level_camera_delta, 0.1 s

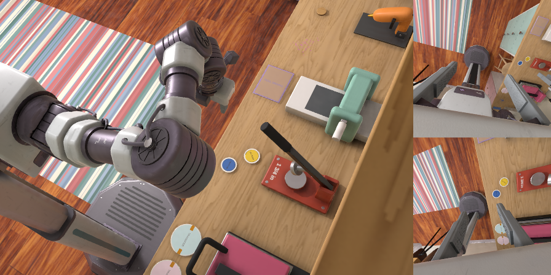R -104 835 487, -7 99 14, 88 13 -45, 60. L -428 592 716, 0 100 0, 88 0 -48, 104. Camera 1158, -13 90 42, 99 14 0

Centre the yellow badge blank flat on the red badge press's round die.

R512561503509503497500 L501500500
